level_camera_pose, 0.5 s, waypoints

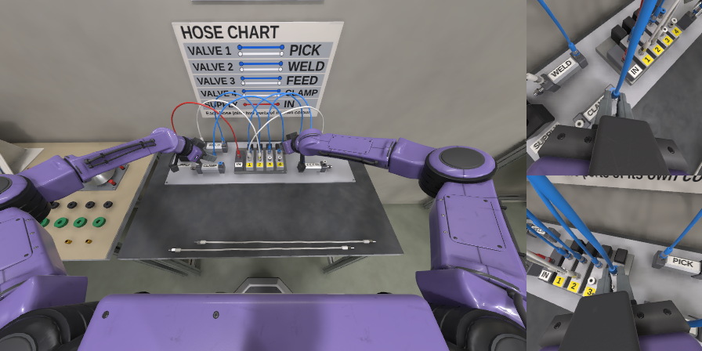R 91 556 558, -32 70 63, 89 0 45, 13. L -218 559 497, 47 80 37, 61 1 -79, 13. Base. Head 0 54. Camera 684, 0 81 58, 100 0 0
R523639390468570563589500545013 L446640374547580537561501421013 B500500500 E500500

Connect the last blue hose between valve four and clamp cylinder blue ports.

R520643394475570567594500535000 L448645377554570547565501424000 E499500
